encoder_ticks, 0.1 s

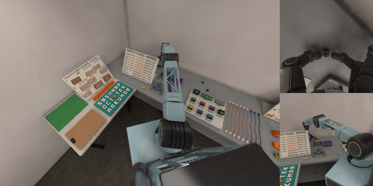R joints 20 79 -5 34 6 67 81, 940 -339 13, 1 0 -100, -24 -97 0, 27, tips 0 -26 158, 30 125 157, 0 24 160, -30 125 157. Torso joints 502. Base. Camera 9 186 872, 54 -13 -83, -24 -97 0
2270,2946,1987,2431,2113,2812,2971,27,0,-26,158,30,125,157,0,24,160,-30,125,157,502,0,0,2048

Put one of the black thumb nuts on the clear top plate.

2270,2945,1987,2431,2113,2811,2971,15,0,-19,158,30,125,157,0,19,160,-30,125,157,502,0,0,2048
